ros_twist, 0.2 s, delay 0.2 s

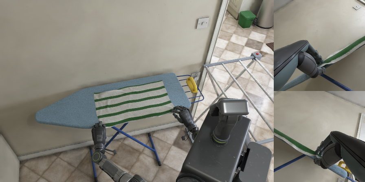R 391 -459 884, 81 -42 -41, 36 -18 91, 15, tips 18 29 148, 25 61 150, 5 64 150, -15 61 145, -33 63 130. L 755 -99 886, 49 -73 -48, -27 40 -88, 16, tips 18 -26 148, 25 -57 148, 5 -63 151, -15 -58 145, -33 -61 130. Camera 76 652 2313, 33 -59 -74, -87 -50 1

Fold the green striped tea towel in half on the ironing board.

right_twist: {linear: {x: 0.000, y: 0.000, z: 0.000}, angular: {x: 0.00, y: 0.00, z: 0.00}}
right_gripper: {position: 0.002}
right_thumb: {thumb_x: 0.000, thumb_y: 0.051, thumb_z: -0.005}
right_index: {index_x: 0.000, index_y: -0.015, index_z: -0.005}
right_middle: {middle_x: -0.001, middle_y: 0.002, middle_z: -0.001}
right_ring: {ring_x: 0.000, ring_y: 0.000, ring_z: 0.000}
right_little: {little_x: 0.000, little_y: 0.000, little_z: 0.000}
left_twist: {linear: {x: 0.000, y: 0.000, z: 0.000}, angular: {x: 0.00, y: 0.00, z: 0.00}}
left_gripper: {position: 0.000}
left_thumb: {thumb_x: 0.001, thumb_y: -0.063, thumb_z: -0.020}
left_index: {index_x: -0.005, index_y: 0.042, index_z: -0.017}
left_middle: {middle_x: 0.004, middle_y: 0.027, middle_z: -0.009}
left_ring: {ring_x: 0.000, ring_y: 0.000, ring_z: 0.000}
left_little: {little_x: 0.000, little_y: 0.000, little_z: 0.000}
